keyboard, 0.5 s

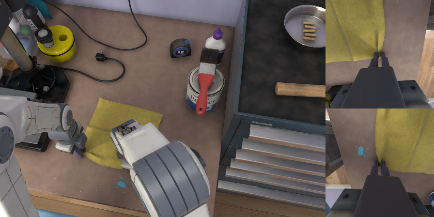R -88 910 263, 0 100 0, 27 0 96, 9. L -260 910 312, 0 100 0, -27 0 -96, 9. Camera 924, -1 89 45, 100 1 0

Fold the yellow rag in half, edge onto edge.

R> d1 w3 x9 L> d1 w2 x9
